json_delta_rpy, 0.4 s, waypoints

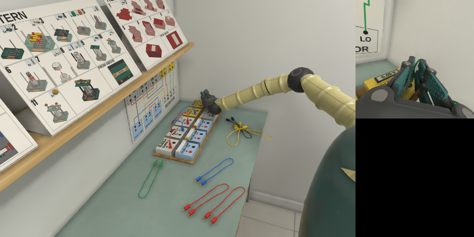R 1114 -450 917, 88 -46 -12, -47 -88 0, 11. Base. Camera 14 616 1647, 69 -52 -51, -63 -77 -6

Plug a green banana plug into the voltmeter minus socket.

{"arm": {"position": {"x": -3.2, "y": -2.1, "z": -3.7}, "rotation": {"roll": 0.2, "pitch": 0.2, "yaw": 0.1}, "grip": 0.00}}
